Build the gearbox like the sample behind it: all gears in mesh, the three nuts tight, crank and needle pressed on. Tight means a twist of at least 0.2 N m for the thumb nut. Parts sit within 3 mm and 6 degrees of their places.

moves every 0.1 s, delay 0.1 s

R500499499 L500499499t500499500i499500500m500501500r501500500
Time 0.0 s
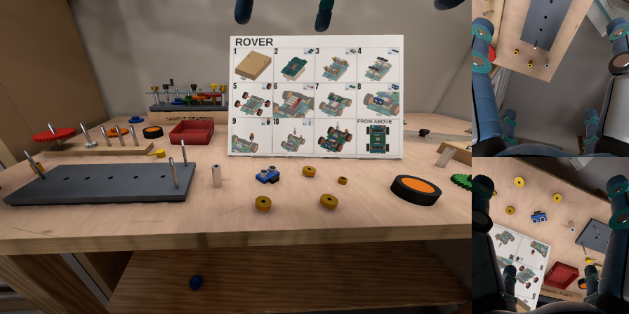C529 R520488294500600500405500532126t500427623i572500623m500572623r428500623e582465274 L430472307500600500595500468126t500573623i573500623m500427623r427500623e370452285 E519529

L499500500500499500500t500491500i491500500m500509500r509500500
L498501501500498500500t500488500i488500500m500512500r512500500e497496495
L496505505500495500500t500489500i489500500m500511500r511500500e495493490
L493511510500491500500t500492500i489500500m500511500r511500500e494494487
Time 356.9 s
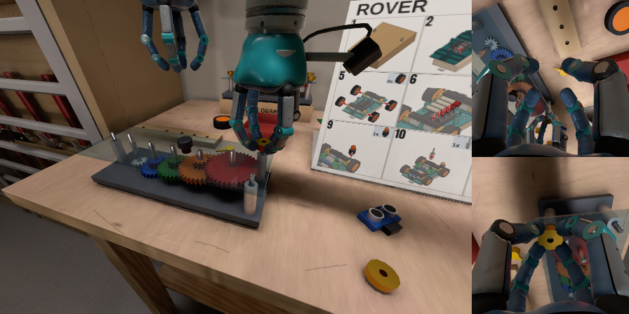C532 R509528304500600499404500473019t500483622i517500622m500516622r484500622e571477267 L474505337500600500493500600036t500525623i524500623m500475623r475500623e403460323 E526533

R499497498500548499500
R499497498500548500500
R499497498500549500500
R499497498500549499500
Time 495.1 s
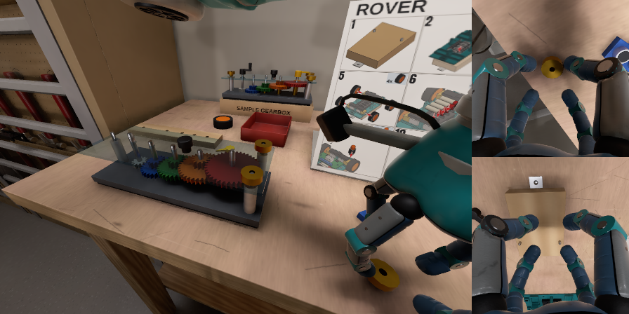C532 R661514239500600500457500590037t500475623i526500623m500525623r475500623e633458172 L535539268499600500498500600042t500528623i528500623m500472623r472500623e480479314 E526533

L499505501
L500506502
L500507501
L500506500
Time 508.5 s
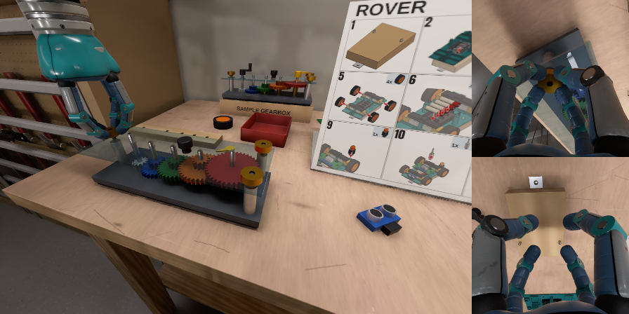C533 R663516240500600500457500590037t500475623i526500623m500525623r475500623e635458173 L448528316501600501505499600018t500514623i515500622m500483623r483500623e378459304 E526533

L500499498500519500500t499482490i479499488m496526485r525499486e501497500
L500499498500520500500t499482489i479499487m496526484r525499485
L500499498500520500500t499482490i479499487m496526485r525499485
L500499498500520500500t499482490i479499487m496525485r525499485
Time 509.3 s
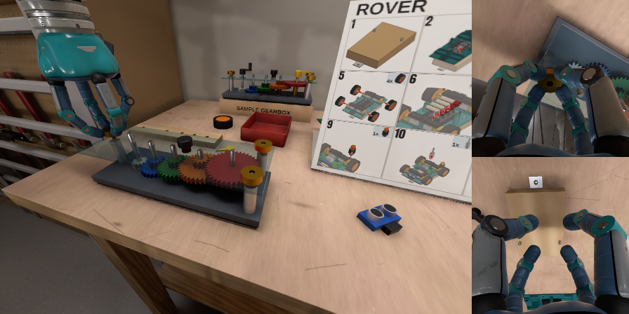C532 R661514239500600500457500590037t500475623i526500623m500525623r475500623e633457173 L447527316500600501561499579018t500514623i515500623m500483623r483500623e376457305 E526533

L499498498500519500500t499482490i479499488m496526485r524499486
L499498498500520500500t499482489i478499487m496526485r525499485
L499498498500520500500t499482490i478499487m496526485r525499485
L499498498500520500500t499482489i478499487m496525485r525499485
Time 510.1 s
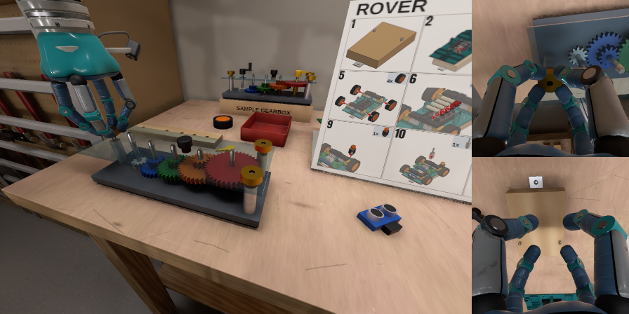C533 R663515240500600500457500590037t500475623i526500623m500525623r475500623e635458173 L449528316501600501595499533018t500514623i515500623m500483623r484500623e378459304 E526533

Lt499482490i478499487m496525485r524499485
Lt499482489i478499487m496525485r525499485
L499499499500501500500t499482489i478499487m496525485r524499485
L499498498500508500500t499482489i478499487m496525485r524499485
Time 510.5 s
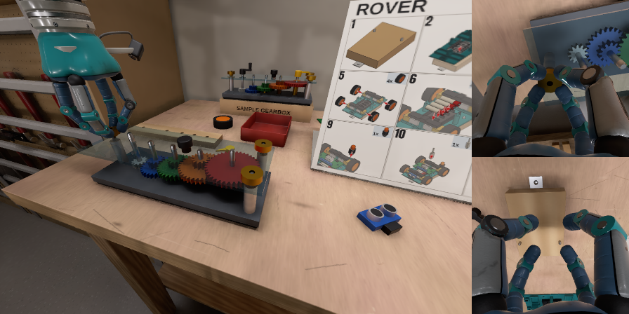C532 R661514239500600500457500590037t500475623i526500623m500525623r475500623e633457173 L447527316501600501596499528018t500514623i515500623m500483623r484500623e376458305 E526533

L499498498501515500500t499482490i478499487m496525485r524499486
L499498498501518500500t499482490i478499487m496525485r524499485
L499498498500519500500t499482489i478499487m496525485r524499485
L499498498500520501500t499482489i478499487m496525485r524499485e500497500
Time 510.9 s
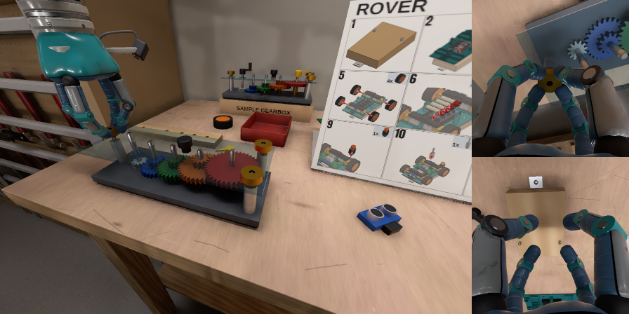C532 R661514239500600500457500590037t500475623i526500623m500525623r475500623e633457172 L447527316501600501600499510018t500514623i515500623m500483623r484500623e376458304 E526533

L499498498500520501500t499482489i478499487m496525485r524499485e501497501
L499499498500520500500t499482490i478499487m496525485r524499486e500499500
L499499499500520500500t499482490i478499487m496525485r524499485e500499500
L499499499500519500500t499482490i478499487m496525485r524499486
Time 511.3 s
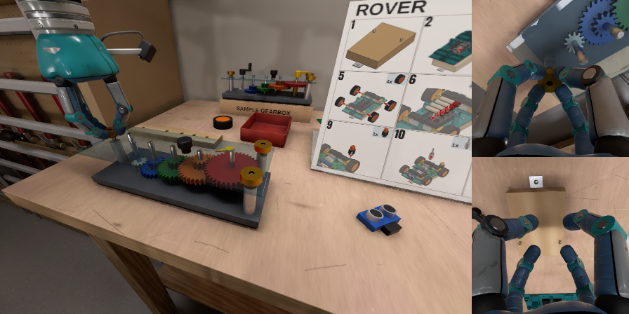C533 R663515240500600500457500590037t500475623i526500623m500525623r475500623e635458173 L449529315501600501598499480018t500514623i515500623m500483623r484500623e378459304 E526533

L500499499500519500500t499482490i478499487m496525485r524499486
L499499498500520500500t499482490i478499487m496525485r524499486
L499499498501520500500t499482490i478499487m496525485r524499486
L499500498501519500500t499482489m496525485r524499485
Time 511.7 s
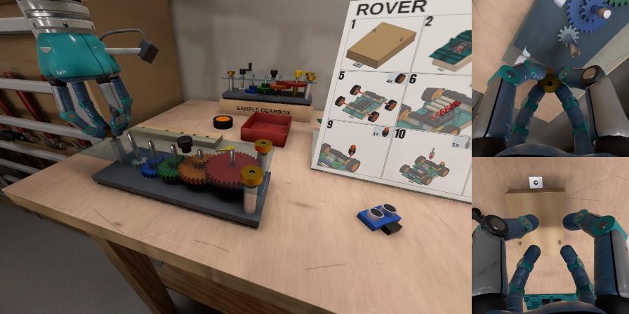C532 R661514239500600500457500590037t500475623i526500623m500525623r475500623e633457173 L447527315501600501587499451018t500514623i515500623m500483623r484500623e377457305 E526533

L499499498500519500500t499482490i478499487m496525485r524499486
L499499498500520501500t499482490i478499487m496525485r524499486
L499499498500520501500t499482490i478499487m496525485r524499486
L499499498500520500500t499482490i478499487m496525485r524499486
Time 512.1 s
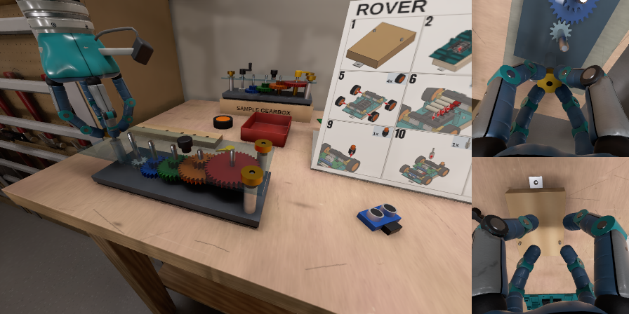C532 R661514239500600500457500590037t500475623i526500623m500525623r475500623e633457173 L447527315501600501569500428018t500514623i515500623m500482623r484500623e377457305 E526533

L499499499500520500500t499482490i478499487m496526485r524499486
L499499499500519500500t499482490i478499487m496526485r523499486
L498499499500519500500t499482490i478499487m496525485r523499486
L498499499500519500500t499482490i478499487m496526485r523499486
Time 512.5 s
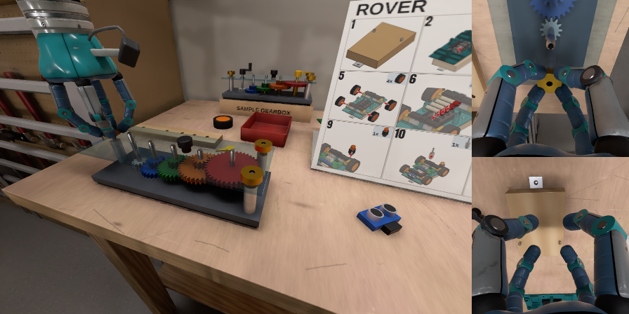C533 R663515240500600500457500590037t500475623i526500623m500525623r475500623e635458173 L449528315501600501545500411018t500514623i515500623m500482623r484500623e378459304 E526533

L498499499500519500500t499482490i478499487m496526485r524499486
L498498499500519500500t499482490i478499487m496526485r524499486
L499498499501519501500t499482490i478499487m496526485r524499486
L499499498501519501500t499482490i477499487m496526485r524499486
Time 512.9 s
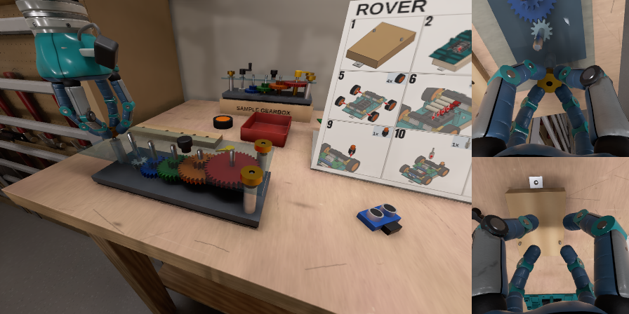C533 R663515240500600500457500590037t500475623i526500623m500525623r475500623e635458173 L448528315502600500518500402018t500514623i515500623m500482623r484500623e378459304 E526533

L499499498500518500500t499482490i478499486m496526485r524499486
L499499499500518500500t499483490i478499486m496526485r524499486
L499499499500519500500t499483490i478499486m496526485r523499486
L499498499500519500500t499483490i478499487m496526485r523499486
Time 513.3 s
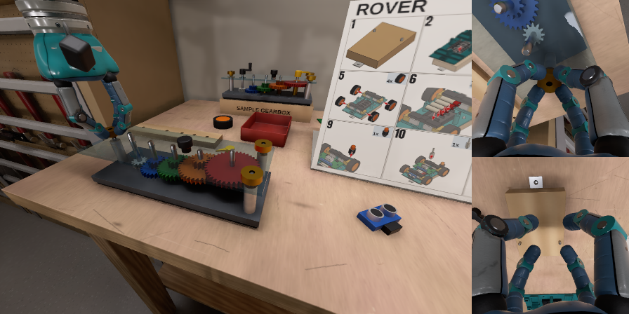C532 R661514239500600500457500590037t500475623i526500623m500525623r475500623e633457173 L446527315501600501489501401018t500513623i515500623m500482623r484500623e376458304 E526533

L499498499500519500500t499483490i478499487m496526485r524499486
L499498499500519500500t499483490i478499487m496526485r524499486
L499498499500518500500t499485492i481499490m496523488r520499489e500496499
L499498499500518500500t499484491i479499488m496525486r523499487
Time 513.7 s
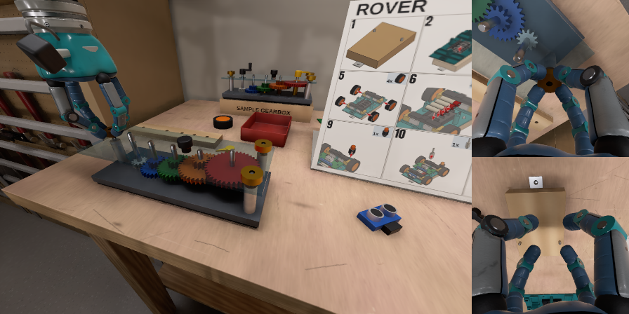C532 R661514239500600500457500590037t500475623i526500623m500525623r475500623e633457173 L446527315501600500461501408018t500513623i515500623m500482623r484500623e376458304 E526533

L499498498501519500500t499483490i478499486m496527484r524499485
L499498499501519500500t499484491i480499488m496525486r522499487
L499498499500519501500t499483490i478499486m496526484r524499485
L499498499500519501500t499483490i478499486m496526484r524499485
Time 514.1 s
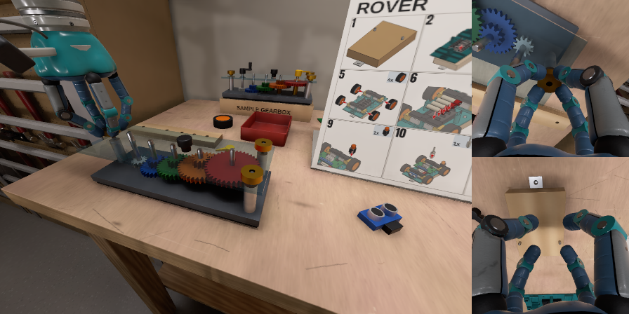C532 R661514239500600500457500590037t500475623i526500623m500525623r475500623e633457173 L446527315501600501437502422018t500513623i515500623m500482623r483500623e376456304 E526533

L499498499500519500500t499483490i478499486m496526484r524499485
L499498499500518500500t499483490i478499487m496526485r524499486
L499498499500518500500t499483490i478498487m496526485r524499486
L499498499500519500500t499483490i478498487m496526484r524498486
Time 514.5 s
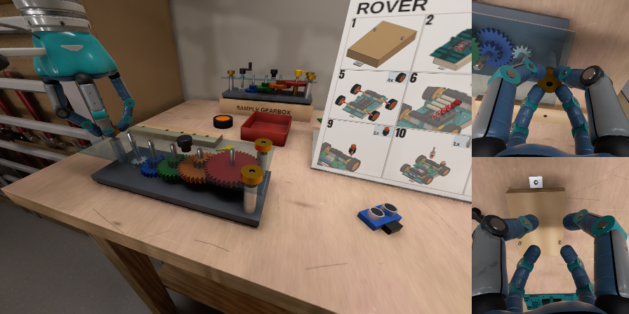C532 R661514239500600500457500590037t500475623i526500623m500525623r475500623e633457173 L446527315501600500418501443018t500513623i515500623m500482623r483500623e376456304 E526533

L499498499500518500500t499483490i478498487m496526484r524498486
L499498499500511500500t499483490i478498487m496526484r524498486
Lt499483490i478498487m496526484r524498486
Lt499483490i478498487m496526484r524498486
